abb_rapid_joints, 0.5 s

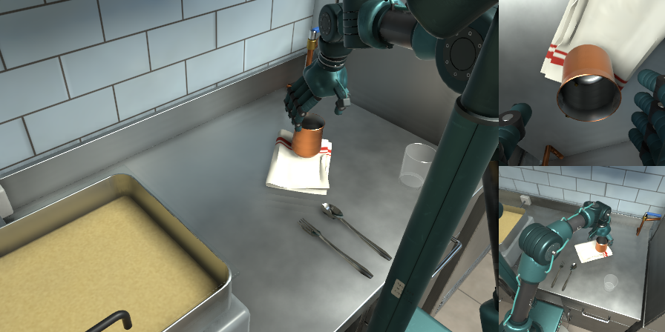R joints -69 28 84 3 57 -88, 263 600 129, 10 18 -98, -90 44 -1, 100, tips 0 -60 145, 35 59 147, 12 59 147, -12 59 146, -35 59 147. Camera -486 67 697, 54 55 -64, 73 -68 4
MoveAbsJ [-68.9,28.3,83.6,2.8,56.5,-87.6], vmax, fine, tool0;
g_MoveTo 100.3;
Set_thumb [0.0,-59.9,144.6];
Set_index [34.5,58.5,146.6];
Set_middle [11.5,58.6,146.6];
Set_ring [-11.5,58.6,146.3];
Set_little [-34.5,58.6,146.9];

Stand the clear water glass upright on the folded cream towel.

MoveAbsJ [-59.4,21.5,93.4,0.4,58.8,-83.0], vmax, fine, tool0;
g_MoveTo 101.6;
Set_thumb [0.0,-60.9,144.5];
Set_index [34.5,58.6,146.5];
Set_middle [11.5,59.0,146.6];
Set_ring [-11.5,59.0,146.2];
Set_little [-34.5,58.6,146.8];
